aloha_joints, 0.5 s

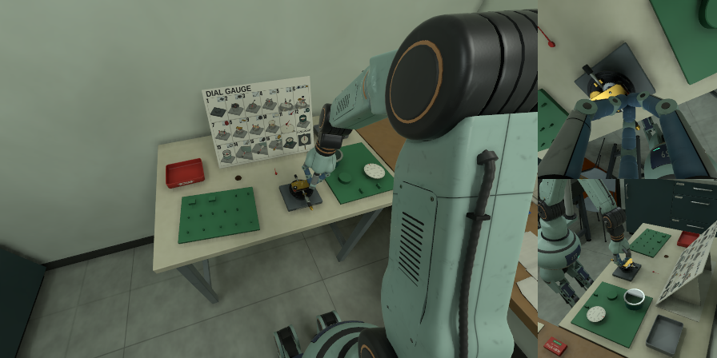R joints 14 20 107 10 44 134, 445 -89 83, 3 8 -100, -91 -42 -6, 1, tips 0 -8 145, 8 3 145, -7 7 145. Torso joints 255. Base. Head -17 50. Camera 47 187 649, 62 -19 -77, -29 -96 0
[0.240, 0.357, 1.872, 0.181, 0.760, 2.337, 0.01, 0.000, -0.008, 0.145, 0.008, 0.003, 0.145, -0.007, 0.007, 0.145, 0.255, 0.000, 0.000, 0.000, -0.297, 0.871]

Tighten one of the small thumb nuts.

[0.237, 0.359, 1.874, 0.180, 0.755, 2.390, 0.13, 0.000, -0.016, 0.146, 0.016, 0.009, 0.146, -0.015, 0.010, 0.146, 0.255, 0.000, 0.000, 0.000, -0.297, 0.871]
